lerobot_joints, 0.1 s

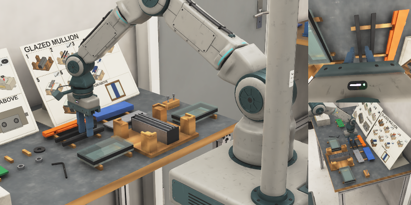R joints -2 55 15 81 -17 47 -68, 653 118 883, 0 0 -100, 100 2 0, 32. Torso joints 580. Base. Camera -609 947 1558, 70 -62 -36, -67 -74 -3
{"j1.pos": -1.8, "j2.pos": 54.7, "j3.pos": 15.3, "j4.pos": 80.9, "j5.pos": -17.3, "j6.pos": 46.5, "j7.pos": -68.4, "grip.pos": 29, "t1.pos": 580.0, "forward.pos": 0.0, "left.pos": 0.0, "turn_left.pos": 0.0}

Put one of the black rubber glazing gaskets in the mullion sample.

{"j1.pos": -1.8, "j2.pos": 54.7, "j3.pos": 15.3, "j4.pos": 80.9, "j5.pos": -17.3, "j6.pos": 46.6, "j7.pos": -68.4, "grip.pos": 0, "t1.pos": 580.0, "forward.pos": -0.1, "left.pos": 0.0, "turn_left.pos": 0.0}
